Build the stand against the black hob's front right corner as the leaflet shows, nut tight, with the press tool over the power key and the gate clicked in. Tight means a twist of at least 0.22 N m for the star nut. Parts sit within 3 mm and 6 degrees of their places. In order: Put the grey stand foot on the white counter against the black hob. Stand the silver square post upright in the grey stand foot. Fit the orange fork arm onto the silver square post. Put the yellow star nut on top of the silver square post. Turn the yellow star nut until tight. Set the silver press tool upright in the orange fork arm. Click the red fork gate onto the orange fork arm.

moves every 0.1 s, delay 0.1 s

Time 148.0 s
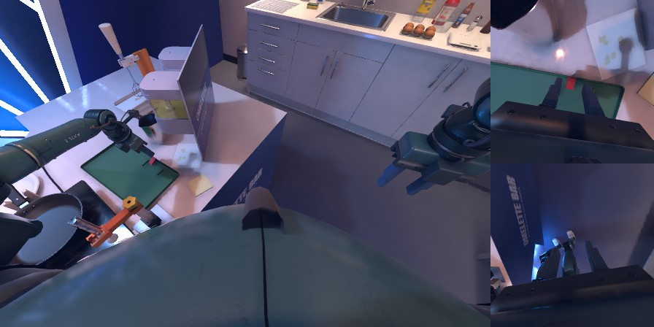C554 R587587295500600500594500465048e639545242 L407642364515596523583500445039e390564280 E504554

hold
hold
hold
L500509499500499500500
L500518498500498500500
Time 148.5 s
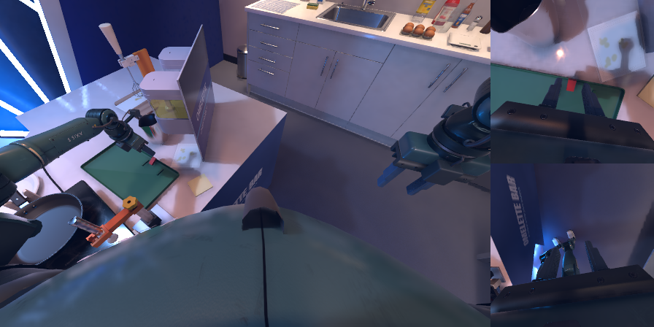C554 R587587295500600500594500465048e639545242 L407642364515596523584500446039e391565281 E504554

L501521498500498500500
L501518499501498500500
L501515500
L500513500
L501507501
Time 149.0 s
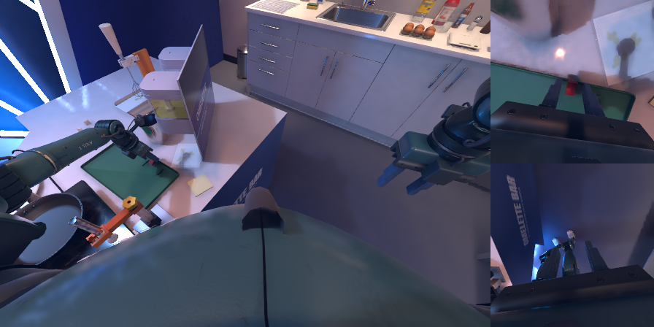C554 R587587295500600500594500465048e639545242 L407652364514596524585500448039e394569282 E504554

L501503500
hold
hold
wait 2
L499502500
L499503500
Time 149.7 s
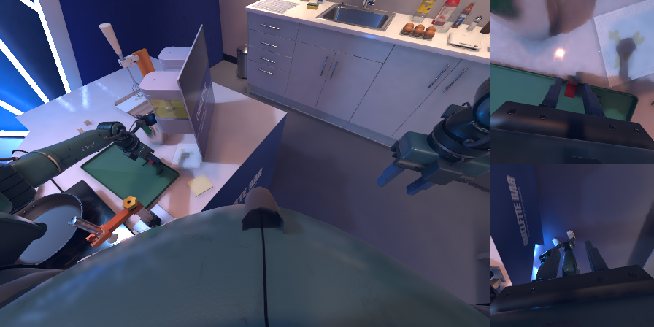C554 R587587295500600500594500465048e639545242 L408653364514596524585500448039e395570282 E504554

L500503500
L500503501
L500504501
L500500500
hold
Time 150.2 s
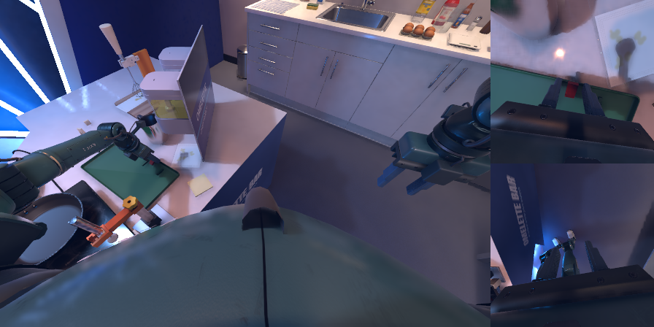C554 R587587295500600500594500465048e638545243 L407654364515596524585500448039e395570283 E504554

hold
hold
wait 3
L500500501500500500461
hold
hold
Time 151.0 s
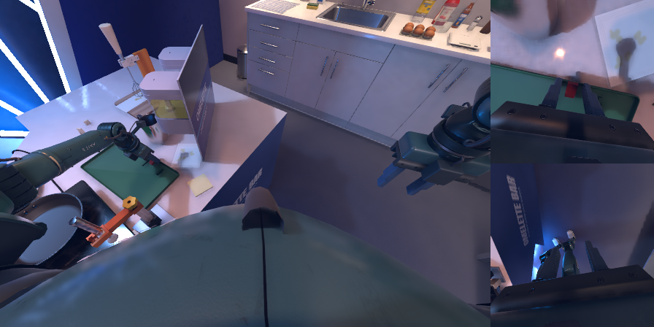C554 R587587295500600500594500465048e639545242 L407654364514596524585500448036e395570282 E504554

L500500500
hold
hold
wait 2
R490501500499495503505 L498491497
R479503500498490507507 L496480495
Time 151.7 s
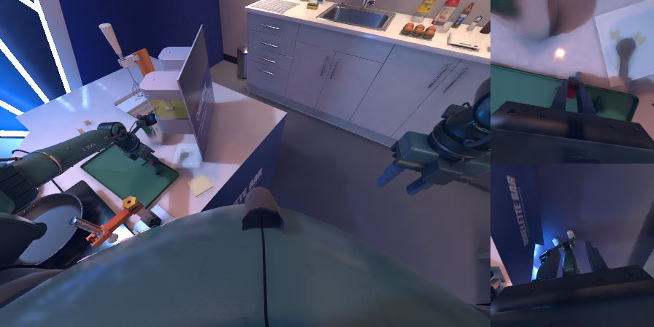C554 R587587295500600500594500465048e639545242 L408654364514596524585500448018e395570282 E504554

R466506499498484511500 L493472495500500501500
R455510499499479514506 L490467497502500503500
R450511499500476516500 L484459499505499505500
R449511498501476517505 L478452501508499507500
R448510498502476517500 L474446503509499508500
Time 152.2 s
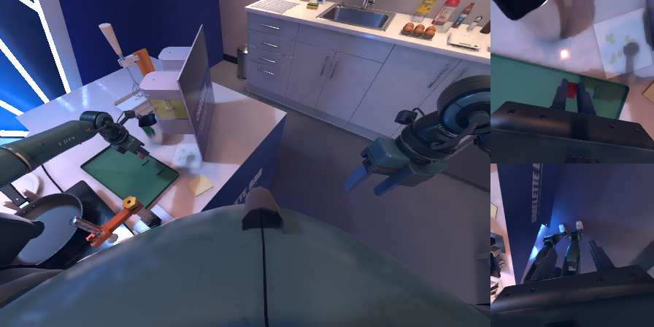C554 R568591295481598495598519495061e635553251 L403638362510596527586506449018e387562276 E504554

R448510499504477517505 L473443503510498509500
R449510500505478518500 L473443503510498510500
R449510499506478519506 L472443502511498510500
R448509499508479519500 L470443499511498510500
R448509499509479519505 L468445493511499511500
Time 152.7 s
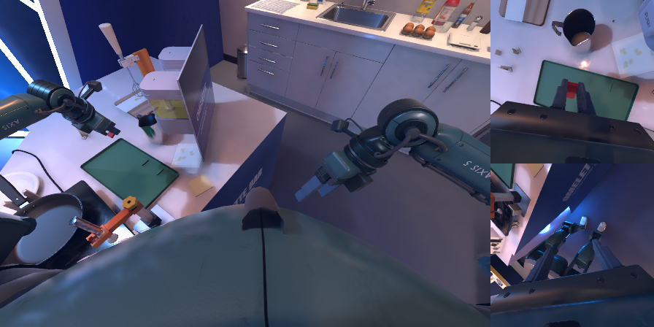C554 R541597294455588487580547537077e626567261 L388608363493589545584530455018e377549266 E504554

R449509499510480520500 L466451482510499511500
R449508500512481520505 L464461471509499510500
R450508500513483520500 L467477460506499508500
R449508500513484521505 L470492451504500507500
R450509500514485521500 L476507446502501504500e501466448
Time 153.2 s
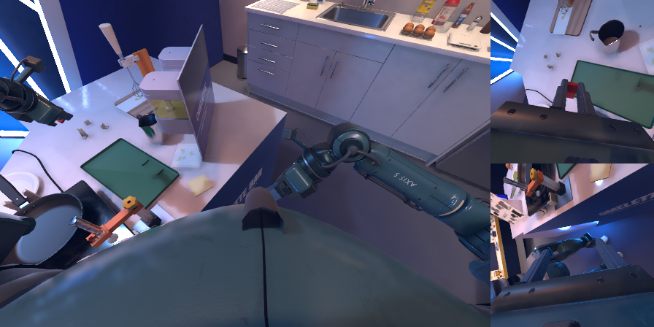C554 R513601294432571482540557571087e613582267 L370586351476577559577552463018e371534245 E504554

R450508500516486521506 L482516444e506467453
R450508500517487520500 L491520443501503497500e510469456
R452508500516488520505 L499519445502505494500
R465506500512492515500 L505513459503504492500
R478504500508496510500 L507509473503503493500
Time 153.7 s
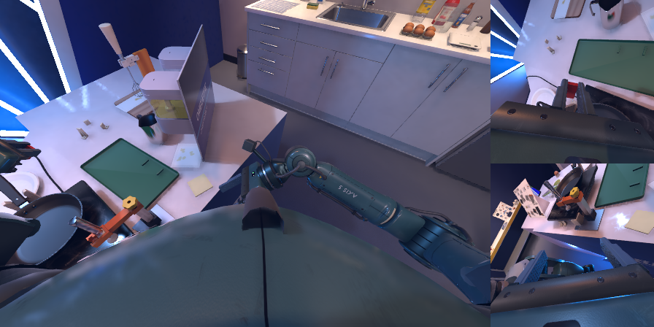C554 R486606294415548477499541591103e595595267 L363593322479575563576553462018e375517220 E504554

R484503502506497507500 L508506481502503494500
R485502501506497507500 L508506482502504494500
R485503500506498507500 L507506482502504494500
R484503500506498507505 L507505482503503494500
R481503500507497508500 L511505479504504492500
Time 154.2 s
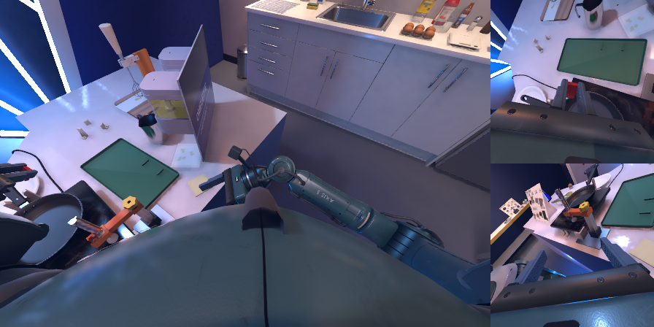C554 R476608294410537477487528595103e587599266 L367596310492573567579546460018e379507216 E504554

R477504501509496510500 L517506475505505488500
R474504500510496511500 L521506473506507486500
R474503499510497511500 L523506470508508484500
R476503499509498511500 L530506464510509480500
R482503501507499508500 L537505461511510477500
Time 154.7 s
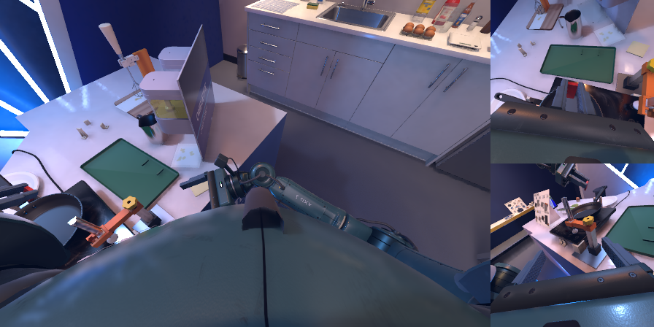C554 R463610294406524475477509597108e576603264 L376599296513565574584533456018e383494228 E504554

R491502501504499504500 L539504461512511476500e487524501
L540504462513511476500
L541504466514511476500
L538505474512509480500
L532510486509507485500
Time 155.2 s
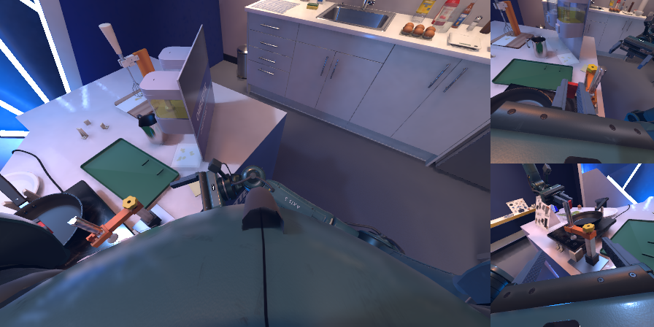C554 R459611294405519475474500597108e571605263 L396601276550534580583508445018e376508230 E504554

L525514497506504490500
L518518505504502495500
L510516507
L504509504
L501502501500500500500
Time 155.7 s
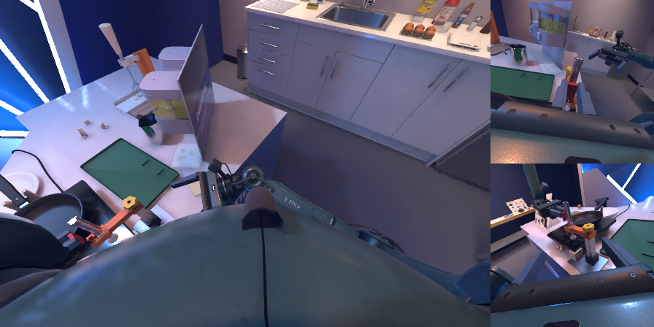C554 R459611294405519475475500597108e571605263 L408608274559516579580500440018e372524236 E504554

hold
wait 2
L500501501
L502503501
L503504502500499499500
L503505501
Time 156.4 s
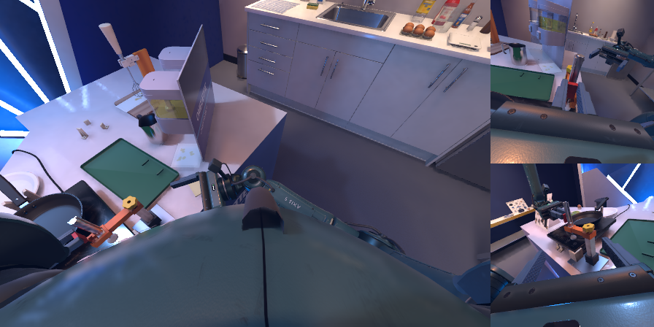C554 R459611294405519475475500597108e571605263 L409609274559516579580500440018e371525236 E504554

L502505501
L502505501
L501505501
L500506501
L500506500
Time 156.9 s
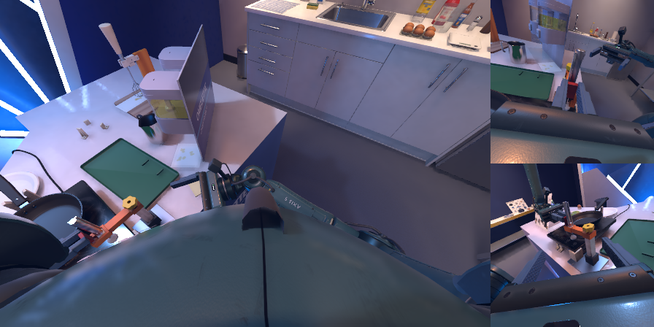C554 R459611294405519475475500597108e571605263 L410612275559516579580500441018e371529237 E504554

L500506500
L500506500
L500506500
L500505500
L500505500
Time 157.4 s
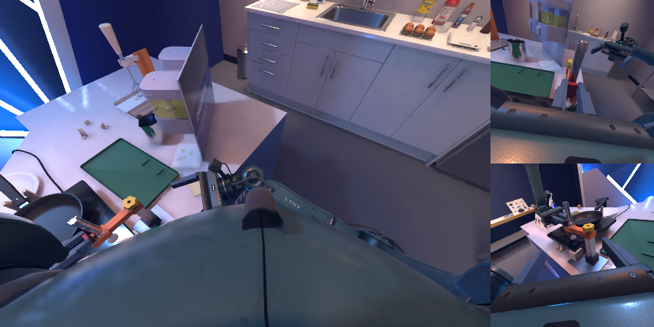C554 R459611294405519475475500597108e571605263 L410615275559516579580500441018e371532239 E504554

L500506500
L500506500
L500500500500500500500
hold
hold
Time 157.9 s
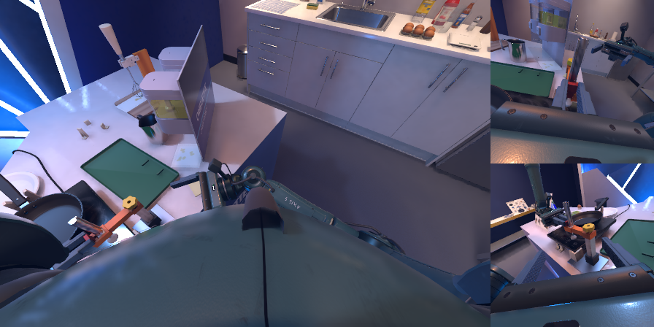C554 R459611294405519475475500597108e571605263 L409616275559514580580500441018e371534240 E504554

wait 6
L500499500
hold
hold
L500498500
hold
L500500500
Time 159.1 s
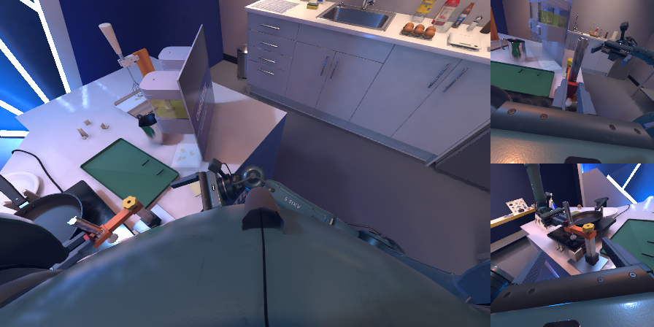C554 R459611294405519475475500597108e571605263 L410616275559515579580500441018e371533239 E504554

hold
hold
hold
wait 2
L500498500
L500495500
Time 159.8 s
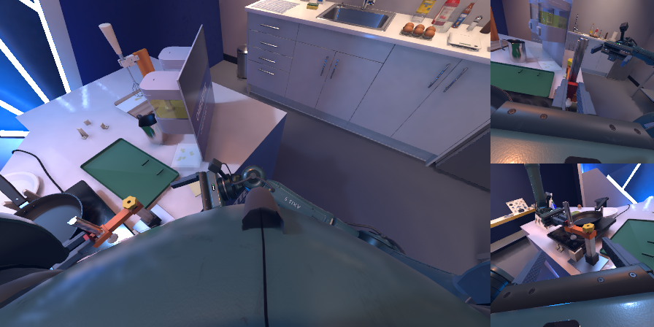C554 R459611294405519475475500597108e571605263 L410616275559514580580500441018e371533239 E504554

L499492500500500500500
L500493500
hold
L500499500
hold
hold
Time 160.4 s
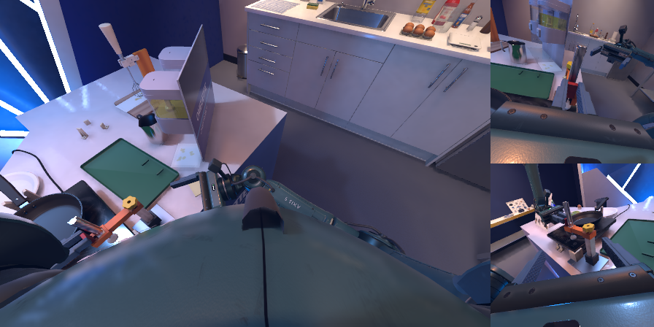C554 R459611294405519475475500597108e571605263 L410613275559515579580500441018e371530238 E504554

hold
L500503500
L500505500
L500505500
L500505500
L500505500
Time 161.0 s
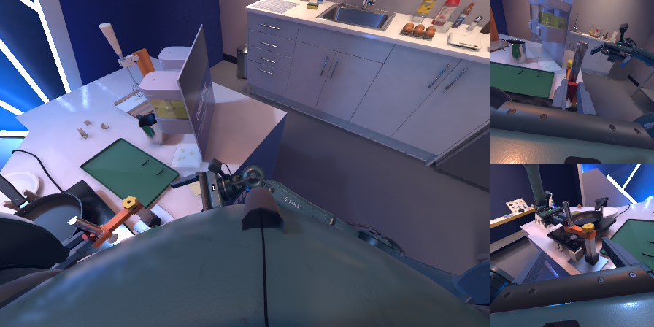C554 R459611294405519475475500597108e571605263 L410615275559515579580500441018e371532239 E504554

L500505500
L500505500
L500506500
L500500500500500500500
hold
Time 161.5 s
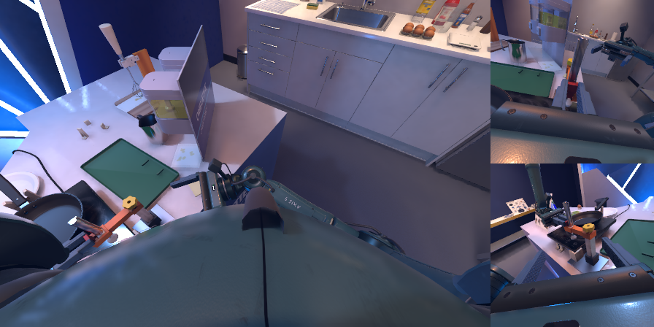C554 R459611294405519475475500597108e571605263 L409616275559514580580500441018e370534240 E504554

L500501500499500500500
hold
hold
hold
L500500500
hold
hold
hold
hold
L500499500
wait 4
L500499500500500500514
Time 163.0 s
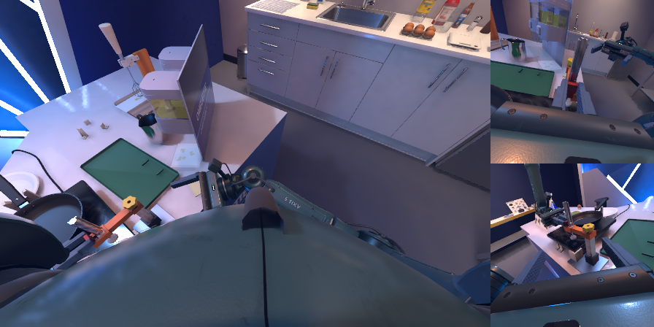C554 R459611294405519475475500597108e571605263 L410616275559515579580499441018e371533239 E504554

L500499500500500500512
hold
hold
hold
hold
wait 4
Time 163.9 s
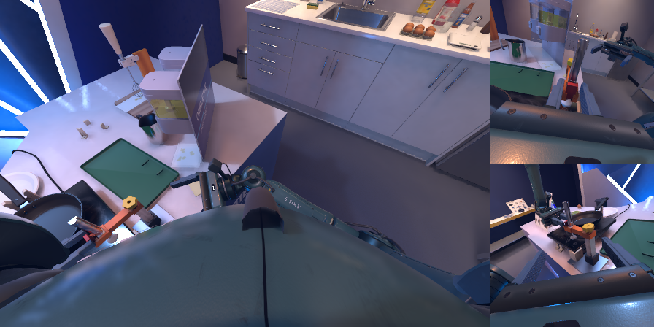C554 R459611294405519475475500597108e571605263 L410615275559515579580499441030e371533239 E504554

L493496491
L486492482500500501524
L480487474
L478482470500500500540
L477478468500500499540
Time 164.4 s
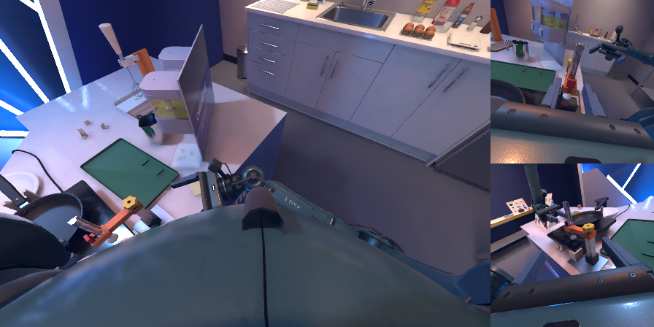C554 R459611294405519475475500597108e571605263 L403611266559515580580500441045e371530238 E504554

L478477469500500500540
L481480475500500500540
L486485482500500500540
L492492490500500500534
hold
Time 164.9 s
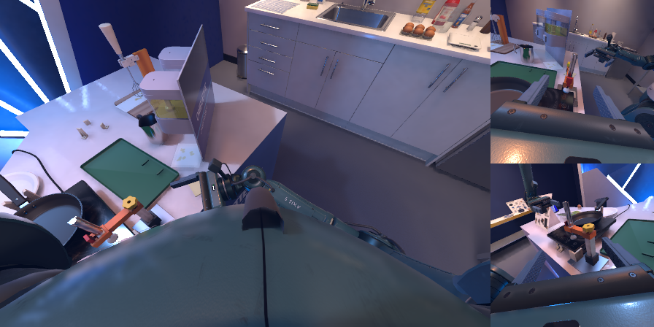C554 R459611294405519475475500597108e571605263 L393601253559516579581500441090e372523237 E504554

hold
hold
hold
hold
hold
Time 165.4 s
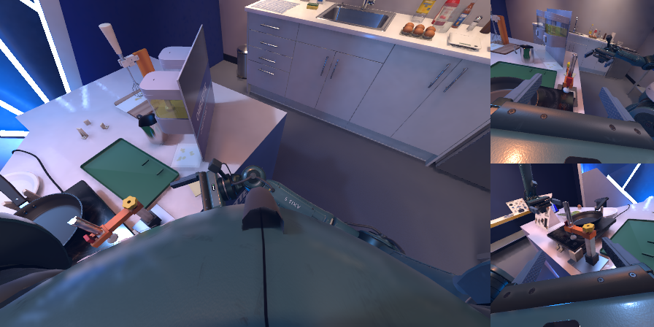C554 R459611294405519475475500597108e571605263 L393601253559516579580500441110e372523237 E504554

hold
hold
hold
hold
hold
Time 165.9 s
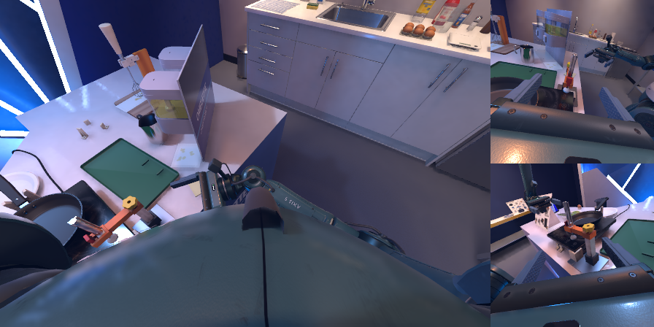C554 R459611294405519475475500597108e571605263 L393601253559516579580500441110e372523237 E504554

done
